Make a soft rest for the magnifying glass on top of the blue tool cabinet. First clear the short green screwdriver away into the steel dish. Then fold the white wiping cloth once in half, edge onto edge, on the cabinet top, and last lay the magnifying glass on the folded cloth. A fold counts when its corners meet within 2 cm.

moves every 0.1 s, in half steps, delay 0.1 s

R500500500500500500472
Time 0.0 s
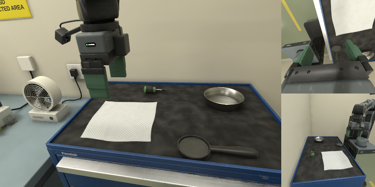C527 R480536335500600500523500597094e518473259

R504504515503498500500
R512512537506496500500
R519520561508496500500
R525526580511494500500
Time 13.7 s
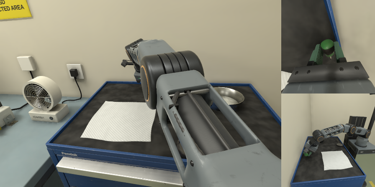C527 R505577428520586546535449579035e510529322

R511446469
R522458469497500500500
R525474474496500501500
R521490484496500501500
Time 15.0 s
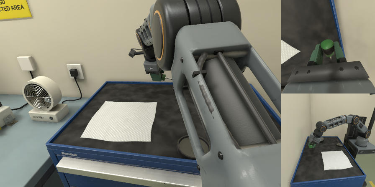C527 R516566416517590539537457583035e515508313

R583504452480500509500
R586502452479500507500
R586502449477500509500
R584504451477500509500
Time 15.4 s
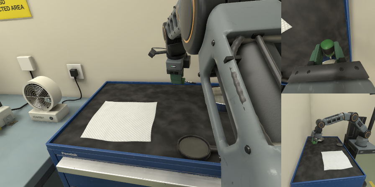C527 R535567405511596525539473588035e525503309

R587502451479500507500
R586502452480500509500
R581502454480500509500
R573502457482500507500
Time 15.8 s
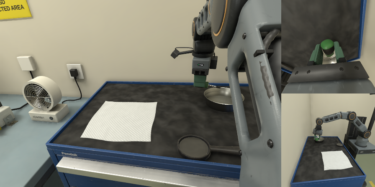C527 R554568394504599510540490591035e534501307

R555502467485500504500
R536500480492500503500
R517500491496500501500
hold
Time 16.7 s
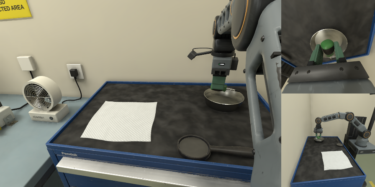C527 R565570387500600500540500591035e541503307

R501538499
R500540500
R500534500
R501528499
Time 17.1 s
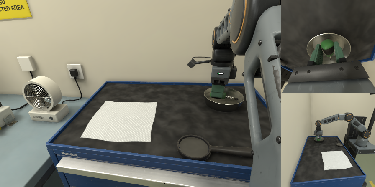C527 R565577387500600500540500591035e541505308

R501516499
hold
hold
R500506500499500499515
R500506500499500499512
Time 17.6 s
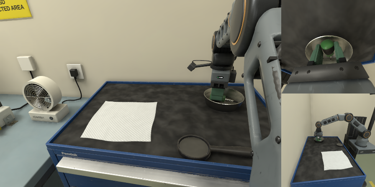C527 R565579387500600501540500591035e542505309

hold
R500506500499500501500
hold
hold
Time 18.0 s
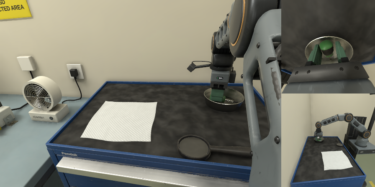C527 R565580387500600500540500591047e542506309

R500486500
R500462500
R486446495500504500487
R464442488500510500500
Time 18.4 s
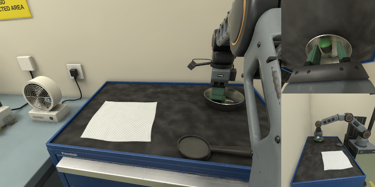C527 R565577387500600500540500591047e542505309

R438456481500516500500
R416480474500520500500
R406498470500524500500
R403504470500526500500
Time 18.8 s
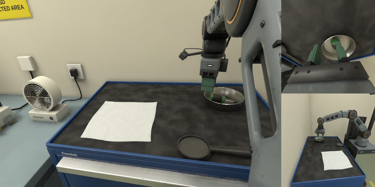C527 R552568383500600500550500586039e535496303

R403504470500524500500
R403502470499524501500
R403502470499526501500
R403502470499526501500
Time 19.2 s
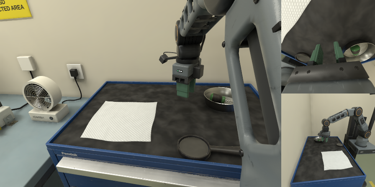C527 R531568377500600500566500575034e526490297

R405502472500524500500
R403502470500524500500
R403504470499524501500
R403502470501524501500
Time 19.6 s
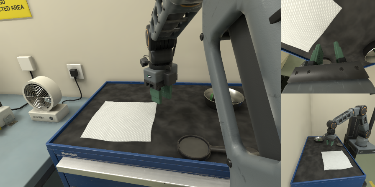C527 R509569371501600500579500561034e518487292

R403502470500526500500
R403502470499526501500
R403504470499524501500
R405504472500524500500
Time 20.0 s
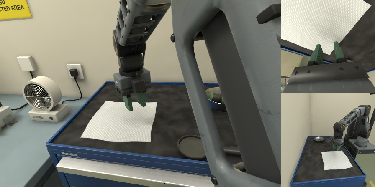C527 R488569364500600500590500544034e510486289

R405504472500526500500
R405506472499526501500
R408512472500524503500
R412520473501526501500
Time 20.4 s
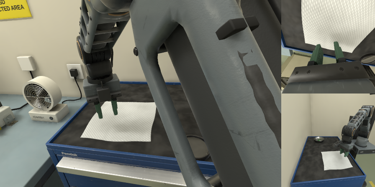C527 R466571358501600500597500526034e502487288

R428522477500522500500
R449518484500516500500
R472512492500510500500
R489506497
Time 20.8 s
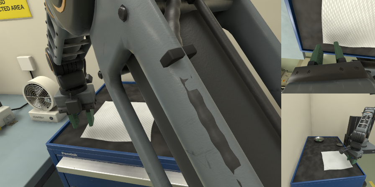C527 R450575353501600500599499510034e495491289

hold
R500500500500500503500
hold
R501498501500500500500
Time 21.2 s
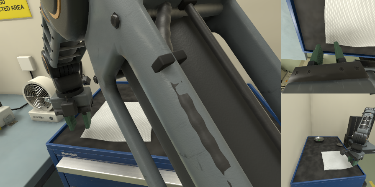C527 R449576353500600500600500508034e494491289

R503506500
R501520499
R501530499
R503534500
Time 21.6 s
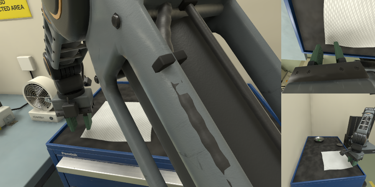C527 R449578353500600500600500508034e493492290

R504532499
R503526500
R500516500
R500508500
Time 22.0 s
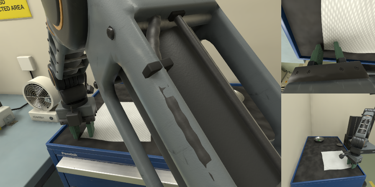C527 R450584353500600500600500508034e493494291

hold
hold
R504504499500500500466
R508506500
R513506501
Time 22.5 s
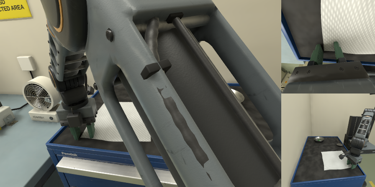C527 R450585353500600500600500508034e493494291

R516506501
R514506500
R510506501
hold
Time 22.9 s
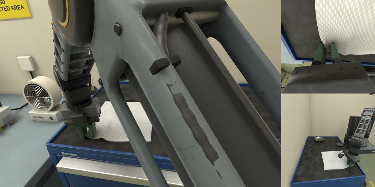C527 R453585353500600500600500508014e494493291

hold
hold
R508484497500502503500
R518460496500506506500
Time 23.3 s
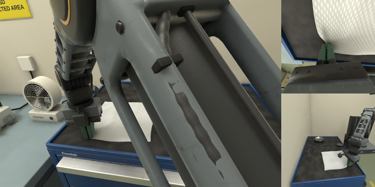C527 R454585353500600500600500508002e494493291

R530438495502512510500
R538430492502516513500
R548430491502518513500
R555436489503520514500
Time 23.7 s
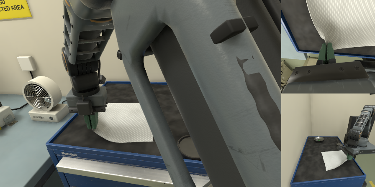C527 R460573352493600502600507500002e502486285

R559450488502520516500
R561464489502520516500
R549476492502516513500
R534486494502512507500
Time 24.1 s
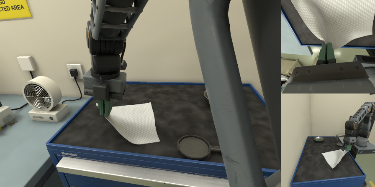C527 R472561349482598506597519485002e512478275

R517496497500506503500
hold
R500500500
hold
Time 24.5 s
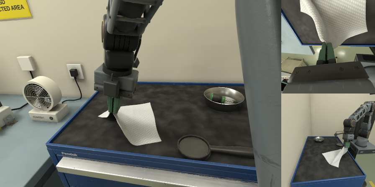C527 R477560348479597507595522480002e515477272

hold
R524506498501504504500
R548514497502510507500
R568522493502514510500
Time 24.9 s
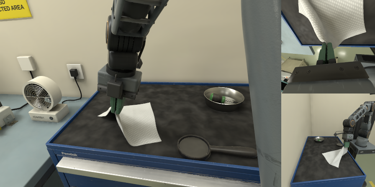C527 R481561348477597508595524478002e516476271

R575532492502516513500
R572544492502516513500
R564556492502516510500
R551560494502514507500
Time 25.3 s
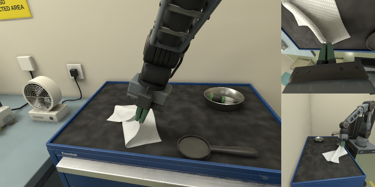C527 R496569346469594512589533468002e520475269

R538556495502510507500
R527546495501506504500
R518536496500504503500
R510520498
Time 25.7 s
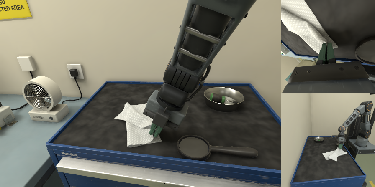C527 R505581345466593515585537462002e523477275

hold
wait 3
R500500500500500500518
hold
hold
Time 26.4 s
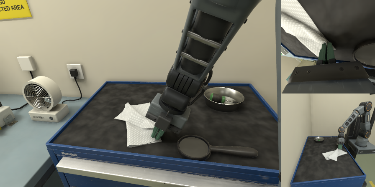C527 R505582345466593515584537462002e523477275

hold
hold
hold
hold
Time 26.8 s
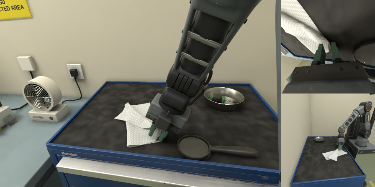C527 R505582345466593515584537462020e523477275

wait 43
R501496499
R510476496
R517460494500498500514
R506462500501488496500
R487476513501478490500
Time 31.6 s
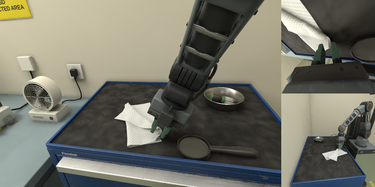C527 R507577344466593515585538462020e524476271

R475488523501470487500
R469496526501468487500
R468500527501468487500
R468500527501468487500
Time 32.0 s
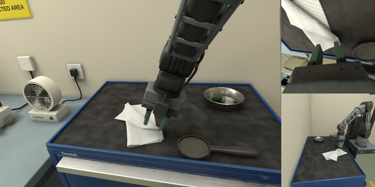C527 R503574348471595510593530481034e522477274

R468500527501466487500
R466498529501466487500
R466498529501468487500
R468498527501468487500
